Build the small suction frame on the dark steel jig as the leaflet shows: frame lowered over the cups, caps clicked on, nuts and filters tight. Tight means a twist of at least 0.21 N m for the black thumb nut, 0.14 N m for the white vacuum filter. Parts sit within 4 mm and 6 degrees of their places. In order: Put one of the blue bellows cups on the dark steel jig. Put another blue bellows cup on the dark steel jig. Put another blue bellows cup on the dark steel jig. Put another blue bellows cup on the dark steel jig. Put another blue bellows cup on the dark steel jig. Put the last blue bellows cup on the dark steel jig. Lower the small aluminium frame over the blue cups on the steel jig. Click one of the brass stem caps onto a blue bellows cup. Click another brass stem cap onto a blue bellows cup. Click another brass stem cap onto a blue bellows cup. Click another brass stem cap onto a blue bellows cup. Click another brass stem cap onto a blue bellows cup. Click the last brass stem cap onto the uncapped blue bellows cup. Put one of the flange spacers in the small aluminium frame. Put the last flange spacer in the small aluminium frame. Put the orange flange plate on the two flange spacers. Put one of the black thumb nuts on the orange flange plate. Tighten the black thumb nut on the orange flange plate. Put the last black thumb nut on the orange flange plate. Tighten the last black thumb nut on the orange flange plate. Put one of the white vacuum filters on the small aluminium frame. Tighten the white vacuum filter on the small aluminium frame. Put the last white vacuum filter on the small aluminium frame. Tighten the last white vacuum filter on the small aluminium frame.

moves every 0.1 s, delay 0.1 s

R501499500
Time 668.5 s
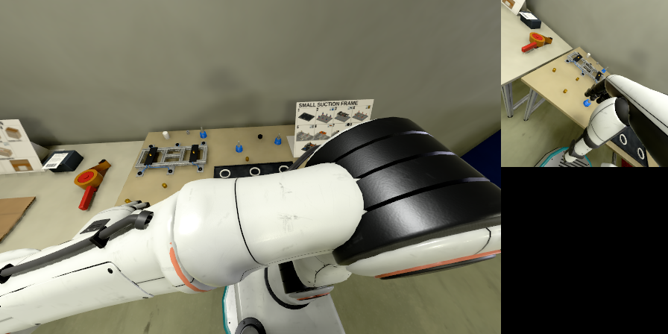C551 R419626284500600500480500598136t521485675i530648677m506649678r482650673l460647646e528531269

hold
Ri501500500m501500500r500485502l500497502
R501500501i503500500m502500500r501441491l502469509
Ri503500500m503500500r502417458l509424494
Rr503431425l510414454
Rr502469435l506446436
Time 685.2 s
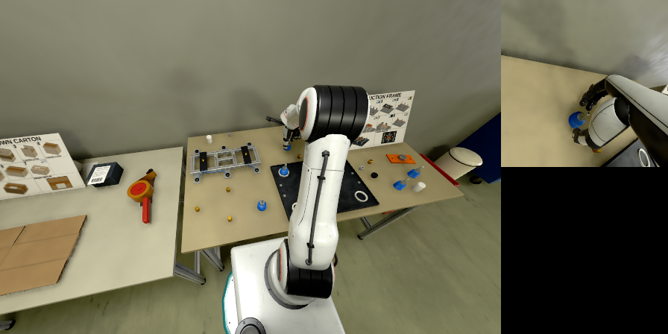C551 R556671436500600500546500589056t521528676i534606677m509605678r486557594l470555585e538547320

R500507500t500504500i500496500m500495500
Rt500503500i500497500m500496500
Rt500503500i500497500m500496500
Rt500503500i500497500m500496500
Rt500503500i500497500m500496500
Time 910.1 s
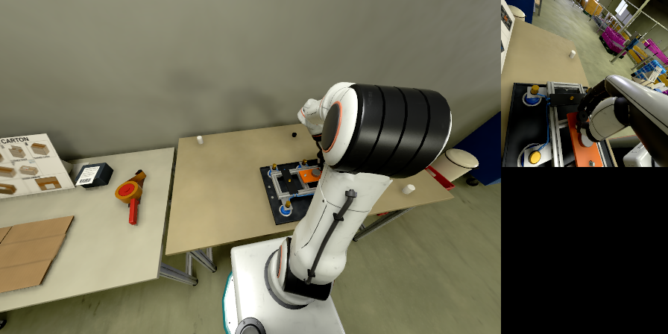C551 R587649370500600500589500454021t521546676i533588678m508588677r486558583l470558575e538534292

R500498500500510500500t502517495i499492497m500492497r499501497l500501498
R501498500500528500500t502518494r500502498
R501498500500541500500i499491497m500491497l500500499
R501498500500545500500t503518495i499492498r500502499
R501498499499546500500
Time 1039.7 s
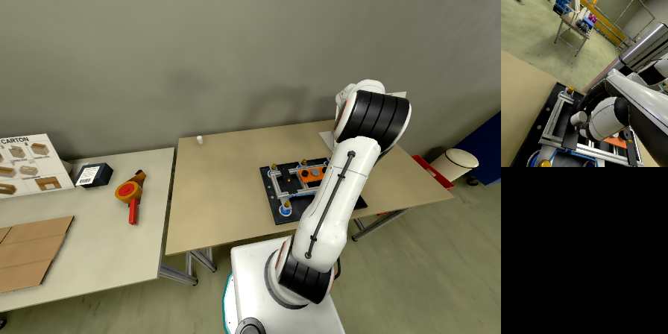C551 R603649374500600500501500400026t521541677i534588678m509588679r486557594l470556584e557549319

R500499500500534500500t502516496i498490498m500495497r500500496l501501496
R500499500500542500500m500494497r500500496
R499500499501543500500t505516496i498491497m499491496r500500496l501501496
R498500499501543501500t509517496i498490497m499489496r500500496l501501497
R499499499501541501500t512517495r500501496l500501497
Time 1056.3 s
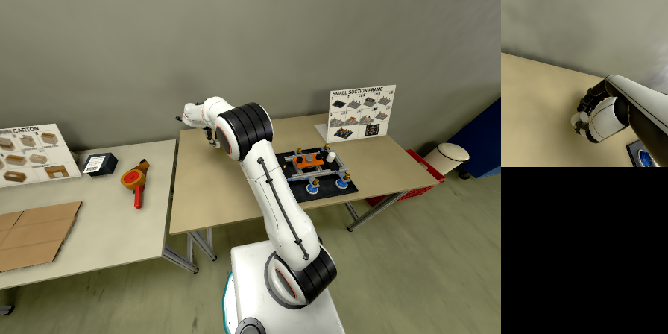C551 R451664432500600500538500592022t522544676i534587678m509588678r485561579l469560572e498558322

hold
R504489496
R509482494
R522480488
R534484481
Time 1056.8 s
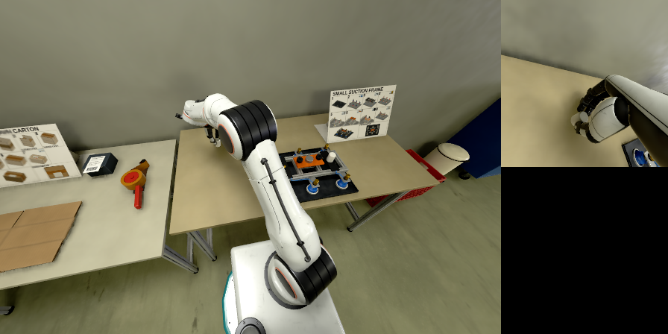C551 R454659430500600500538500593022t522544676i534587678m509588678r485561579l469560572e500555320

R541486476
R544487473
R544489473
R545491474
R545491475t500517495m500491496
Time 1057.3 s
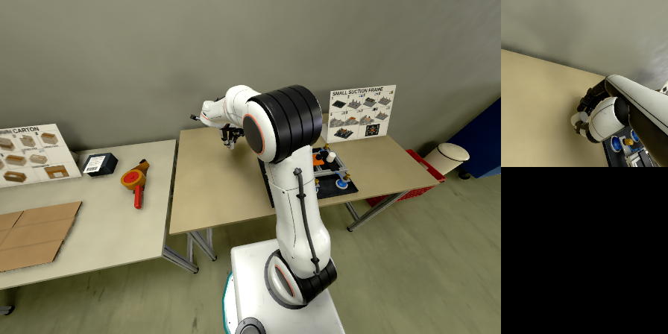C551 R479652416499600501538500593022t522544676i534586678m509588678r485561579l469560572e516539303

R545491476
R546490476
R547490475
R546491475
R546492475
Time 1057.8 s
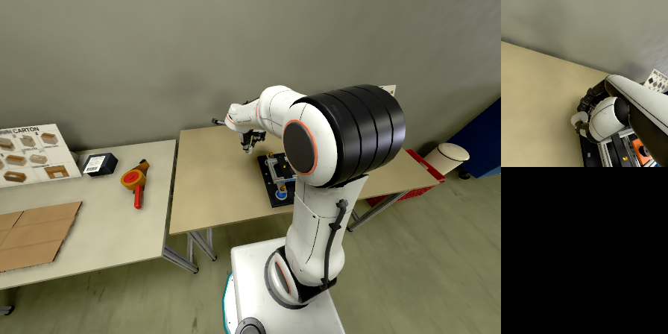C551 R503648403499600501538500593022t522544676i534586678m509588678r485561579l469560572e528532286

R545492475
R544492475
R544491473
R544491472
R543491473
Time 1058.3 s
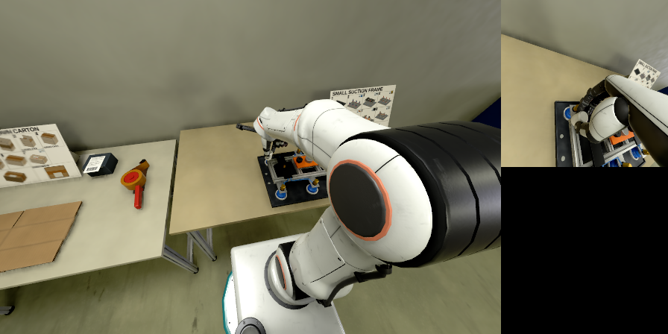C551 R528643389499600501538500593022t522544676i534586677m509588678r485561579l469560572e535531266

R539494476
R530501482
R520508489
R510507495
hold
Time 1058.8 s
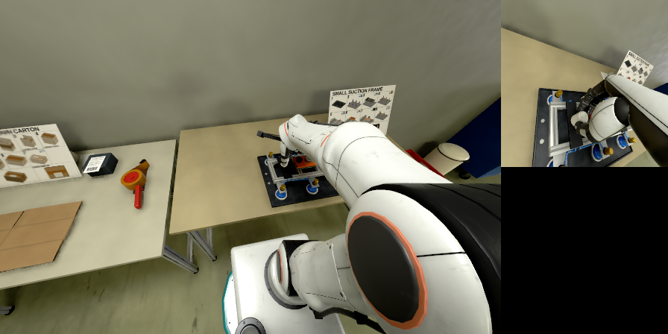C551 R542644381499600500538500593022t522544676i534586677m509588678r485561579l469560572e534531257

hold
hold
hold
hold
R499500501
hold
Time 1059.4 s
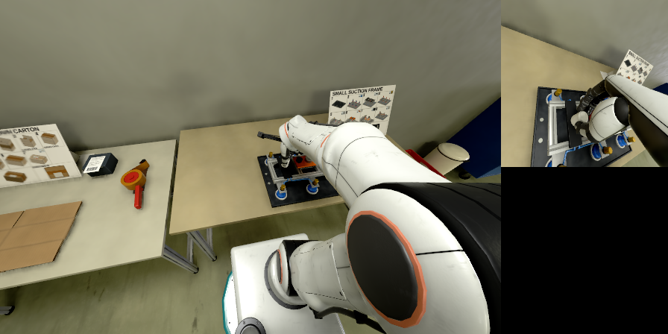C551 R542644381500600500538500592022t522544676i534586677m509588678r485561579l469560572e534531258

hold
hold
R502502502t500515496i498492498m500492497
R503504503
R502503502t500513496i498493498
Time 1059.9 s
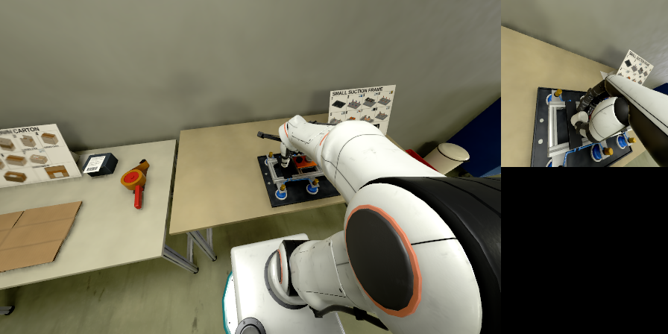C551 R542645382500600500538500592023t522543676i534586678m509588678r485561579l469560572e534531259

R501501501t500513497
R501505500m500493498
R501510500500501500500t500513497i499494498
R500509499500510500500
R500503499500519500500
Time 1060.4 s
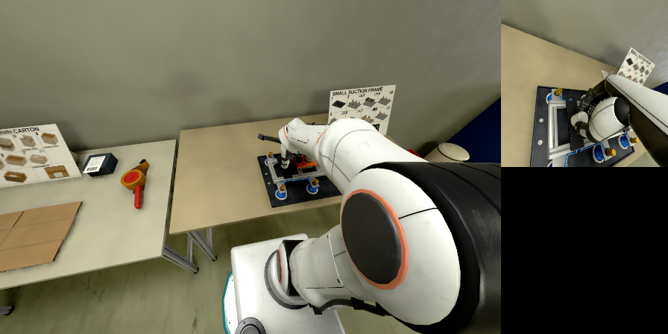C551 R542648383499600500544500590023t522543677i534586678m509588678r485561579l469560572e534531262

R501502499500526500500
R501502499500535500500
R500502499499542499500
R500502500499547499500
R501502500499550500500
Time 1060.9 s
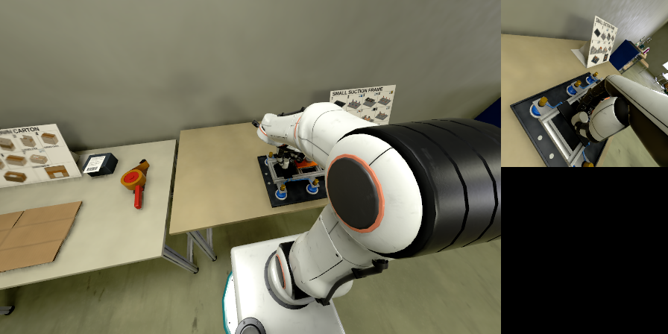C551 R542648383500600501587500550023t521543677i534586678m509588678r485561579l469560572e534531272

R501502500499551500500
R501501500498551500500
R500501499498552501500
R500502499499552501500
R500501499499551501500
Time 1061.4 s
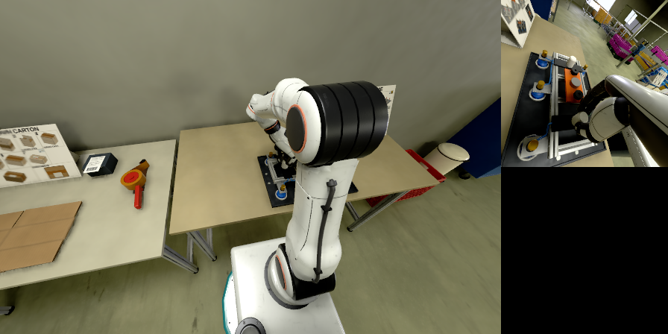C551 R542649383501600501585500448023t521543677i534586677m509588678r485561579l469560572e528538304

R500501499499551501500
R500501499499551501500
R499501499500551501500
R499502499500551501500
R500502499500551502500
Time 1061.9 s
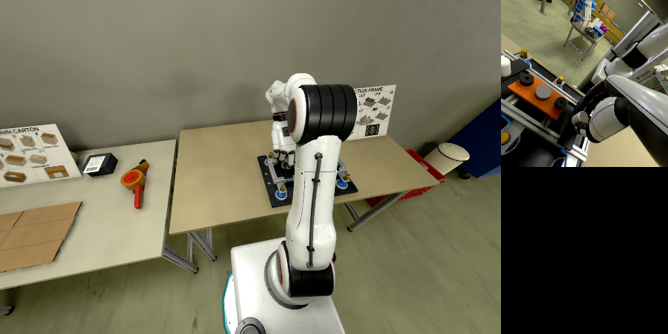C551 R542649383502600500505500400023t521543677i534586678m509588678r485561579l469560572e534546320

R500502499501551502500
R500501499501547501500
R500501500501529502500
R500501500501511502500
hold
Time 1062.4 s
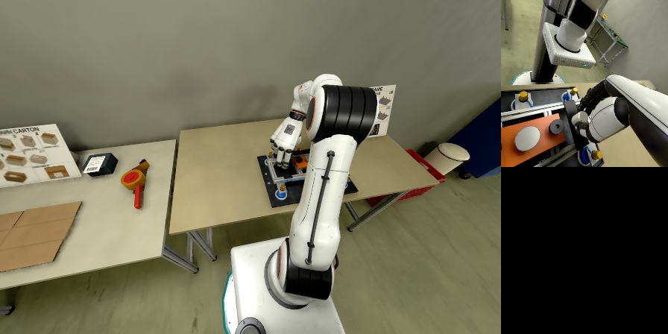C551 R542649383501600499443500418023t521543677i534586677m509588678r485561579l469560572e542546319

R499501500t502513496
Rt501510498i499496499m499495498
R499501500500501500500t500503499i500499499m500498499
R499501500500503500500t499499500i500501500m500501500
Rt499499500i500501500
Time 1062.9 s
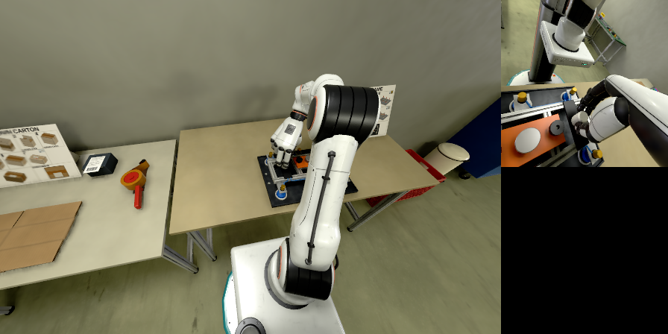C551 R542649383501600499442500418024t521542676i534587677m509588678r485561579l469560572e542546319

R499500500501497501500t500498500i500502500m500502500
R499500500501478501500t500498500i500502500m500502500
R499499500500458500500t500494500i500506500m500507500r500499502l500499502
R499499500500449499500t500496500i499507500l500500504
R499499500500448499500i499505500m500504500r500497508l500498505
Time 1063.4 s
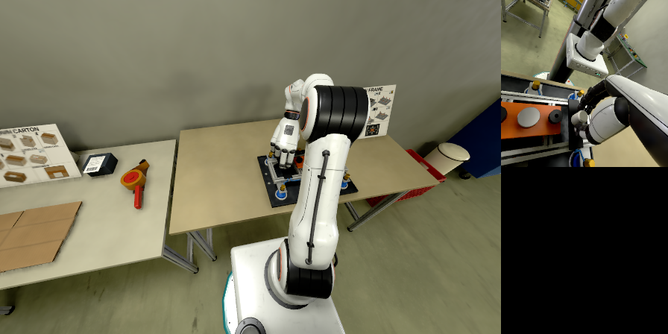C551 R542649383499600501489501401037t521536677i534594678m509595678r485560581l468559574e536546320

R499498499500447499500r500498505l502497508
R499498499500447498500r501496506
R499498499500447498500r501498505l501500504
R500497499500447498500l500500503
R500497498500448499500r500500503
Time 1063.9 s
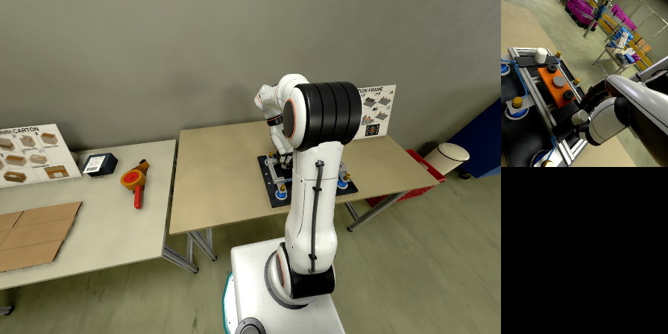C551 R542649383499600501579501438039t521536677i533596678m509596678r486556591l469557583e528539307

R500497498500448499500r500501502
R500497498500447499500r499501502l501499501
R500497498501448499500
R501498498501449500500
R501498498501450500500r500500501
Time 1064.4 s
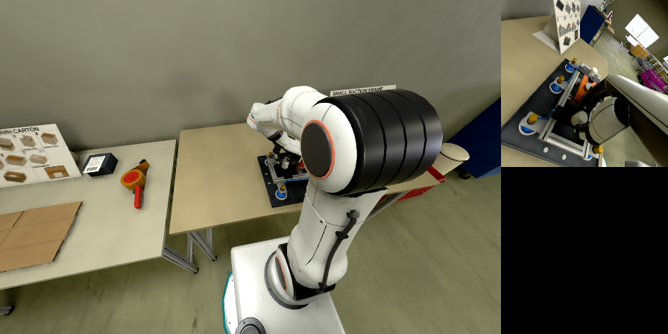C551 R542648382500600499595501532039t521536677i533596678m509596678r486557593l470555585e532531281

R501498498501455500500
R501498497502461500500
R500498498502466501500
R500497499502474501500
R501497500501483500500t500503500i500499500m500497500
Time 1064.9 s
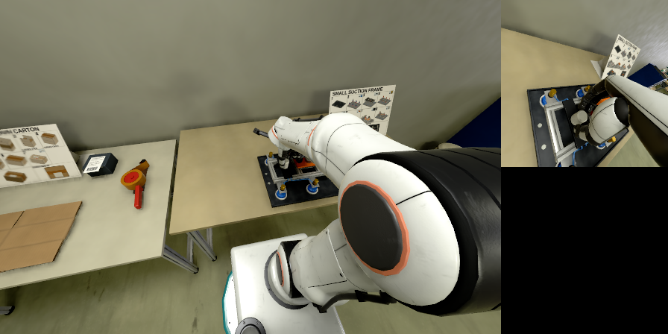C551 R542648382500600499554501584039t521536677i533596678m509596678r486557594l470555585e535531264

R501498500501490500500t500505500i500497500m500495500
R501499500501495501500m500495500
Rt500504500i500497500m500495500
Rt500504500i500497500m500495500
R500500500t500504500i500497500m500495500
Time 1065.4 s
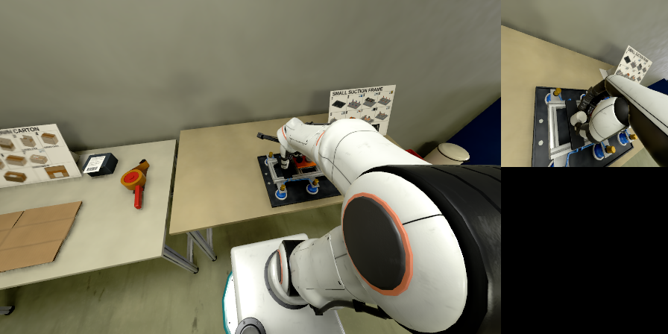C551 R542647382499600500542500591027t521542677i533591678m509589678r486557594l470555585e534531261

Rt500499500i500496501m499500500
hold
Rt500501500i500501500m500498499
Rt501507499i500499499m500495499r500501499l500500499
Rt501510498i500497498m500494498r500500496l501500496
R500500499t501510498i499495499
Ri499496499m500494498r500500496l501501496
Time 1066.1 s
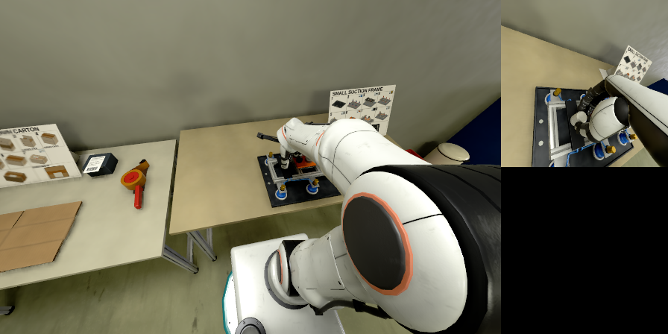C551 R542647382499600500542500591024t521543677i534589678m509588678r486557591l470555582e534531261

R500500499t501510498r500500496l501501496
Rr500500496
Rt501510497r500501496l501501497
Ri499495498m500493497r500501496l500501497
R500501499500506500500t501512497i499494498m500492497r500501496l500501497
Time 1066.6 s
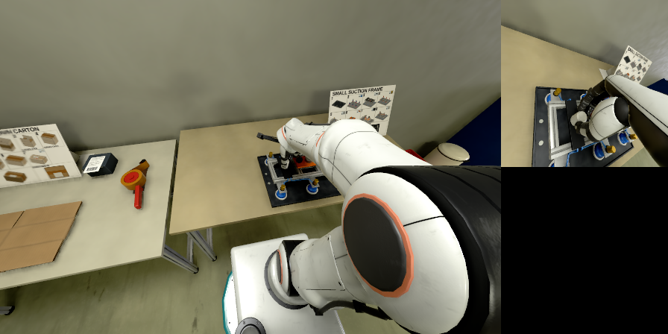C551 R542648382499600500542500591024t521544677i533589678m509589678r486557585l470557577e534531261

R500501499500517500500t501512497r500501496l500501497
R500501500500525500500t501513497r499501497
R500501500500528499500r499502498l500501498
R499501500499534499500
R500501500499542500500
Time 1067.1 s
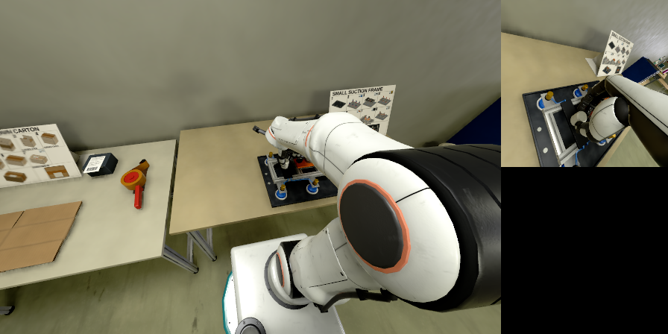C551 R542648382500600501574500567023t521544677i534589678m509588678r486559580l469559573e534531270

R500500501499547500500r500502499l500501499
R500501500499550500500
R500501500499552500500
R500501500499553500500
R501501500498553500500
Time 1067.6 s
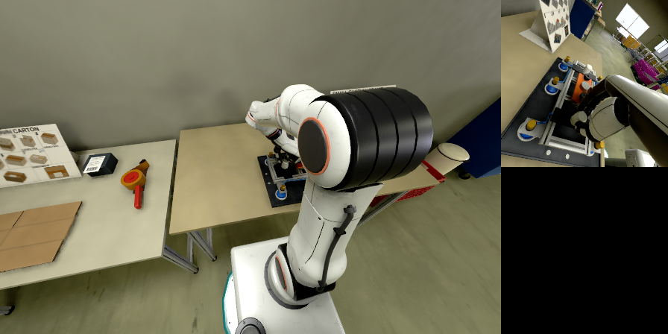C551 R542648382500600502598500482023t521544677i534589678m509588678r486561579l469560572e528535296

R501501500498553501500
R502502500499553501500
R502502499500553501500
R502501499500553501500
R502501499499552501500
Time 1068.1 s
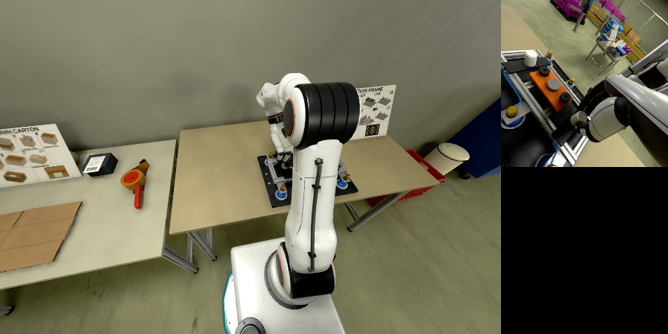C551 R542648383501600501537501407023t521544677i534589677m509588678r486561579l469560572e532544317

R502501499499552501500
R502501498500552501500
R502501498501544501500
R501500498501528502500
R501500498501515502500t501507498i500498499m500496498
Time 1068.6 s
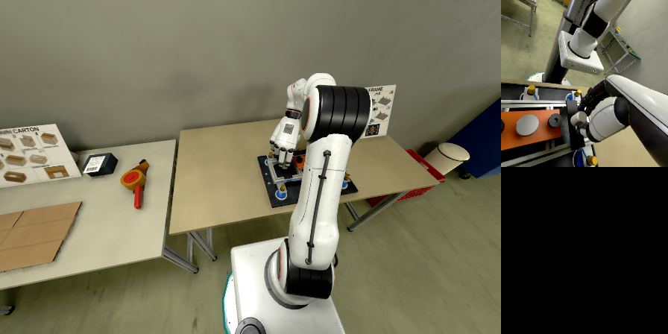C551 R542648383502600499455500411023t520544677i533589677m509588678r486561579l469560572e540546319

R501500498501508501500t501500500i500501500m500499500
R500500498500492500500t500499500m500501500
R500500498500468500500t500499500i500502500m500502500
R500501499500453500500t500499500i500503500m500503500
R500500499500447500500t500498500i500503500m500503500
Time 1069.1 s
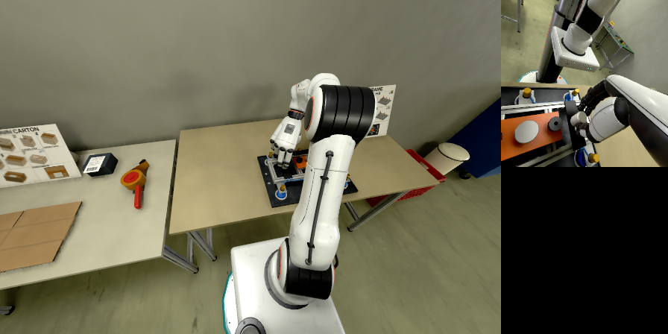C551 R542648382500600500461500408027t521541677i534590677m509589678r486561579l469560572e539546319

R500500499500447499500t500495500i500505501m500506500r500500504l501498505
R500499500500447499500r500498505l500498504
R499499500499447499500t501498500r500497510l501497508
R499498499500447498500l500499505
R500498499500447498500r500500505l500501504
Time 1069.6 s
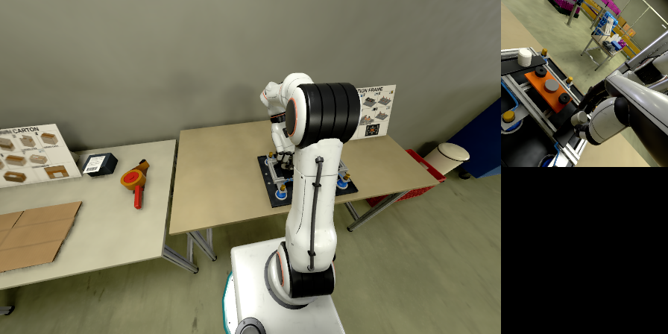C551 R542648382499600500565501424038t521536677i534596678m509596678r486558588l469557579e529540308

R500498498500448499500r500500503l501500502
R499499498500448499500r500500503l501500502
R499498498501447500500
R500498499501448500500r500499502l500499502
R501498499501449500500
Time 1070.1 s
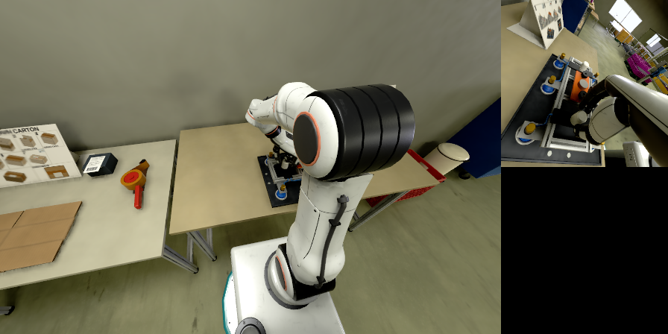C551 R542648382499600499599501513038t521537677i534596678m509596678r486558593l469557582e531532283

R500498499501452500500
R500498498502457500500l501500501
R500499498502461500500
R501499499502469500500
R501498500502479501500t500502500i500499500m500499500
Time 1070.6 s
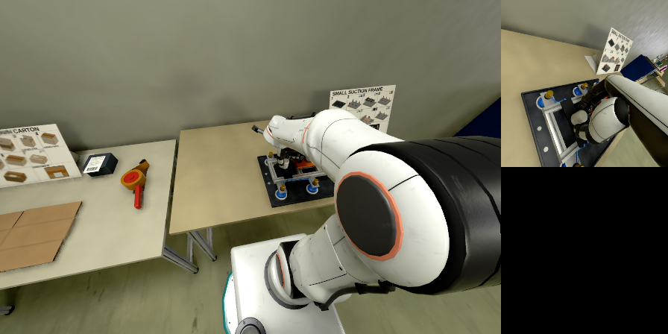C551 R542648382500600499562501579038t521537677i534596678m509596678r486557594l470556584e535531265

R501498500501488501500t500506500i500494500m500495500
R501499500501494500500t500506500
R501499500501497500500t500506500i500494500m500495500
Rt500505500i500499500m500499500
Rt500505500
